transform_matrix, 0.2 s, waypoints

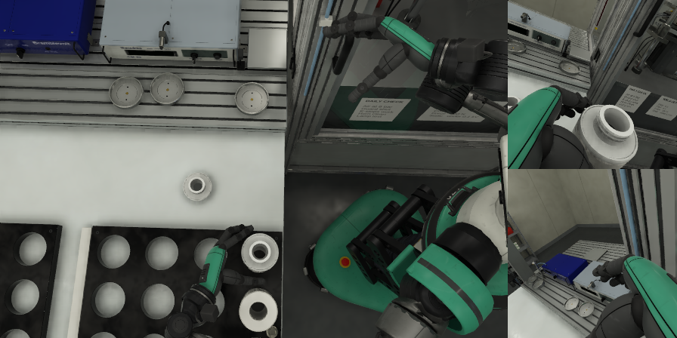R 446 121 1453, 41 73 -55, 90 -42 11, 96, tips 15 -12 123, 21 106 124, 4 106 125, -13 107 122, -28 104 102. L 335 426 1125, -41 -75 -51, -87 49 -1, 96, tips 15 13 123, 21 -105 125, 4 -106 125, -13 -107 122, -28 -104 102. Camera 300 455 2061, 18 -17 -97, -68 -73 0
right matrix: 0.154 0.901 0.405 0.446 0.540 -0.420 0.730 0.121 0.828 0.107 -0.551 1.453; gripper: 0.096; thumb: 0.015 -0.012 0.123; index: 0.021 0.106 0.124; middle: 0.004 0.106 0.125; ring: -0.013 0.107 0.122; little: -0.028 0.104 0.102
left matrix: -0.256 -0.874 -0.414 0.335 -0.442 0.487 -0.754 0.426 0.860 -0.010 -0.511 1.125; gripper: 0.096; thumb: 0.015 0.013 0.123; index: 0.021 -0.105 0.125; middle: 0.004 -0.106 0.125; ring: -0.013 -0.107 0.122; little: -0.028 -0.104 0.102

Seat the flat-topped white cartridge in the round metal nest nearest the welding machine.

right matrix: 0.153 0.901 0.406 0.446 0.539 -0.420 0.730 0.121 0.828 0.107 -0.550 1.453
left matrix: -0.246 -0.894 -0.375 0.335 -0.464 0.448 -0.764 0.440 0.851 -0.014 -0.525 1.155; ring: -0.012 -0.107 0.122; little: -0.028 -0.103 0.103
